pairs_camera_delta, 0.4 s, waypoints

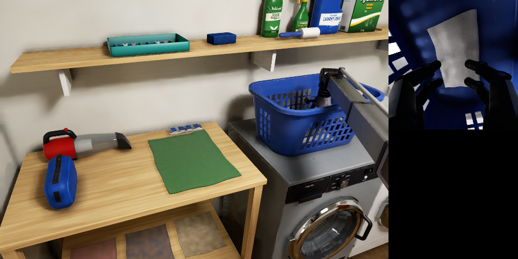R 626 -35 1353, 0 87 49, -10 -49 87, 40, tips 19 -28 147, 18 28 147, -18 28 147, -18 -28 147. Camera 734, 0 -87 -49

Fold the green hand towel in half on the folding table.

position x=-28 y=-2 z=-1 rotation rx=+0.3 ry=-2.2 rz=+5.9 grip=-1 thumb thumb_x=+0 thumb_y=+1 thumb_z=+0 index index_x=+0 index_y=+0 index_z=+0 middle middle_x=+0 middle_y=+0 middle_z=+0 ring ring_x=+0 ring_y=+0 ring_z=+0
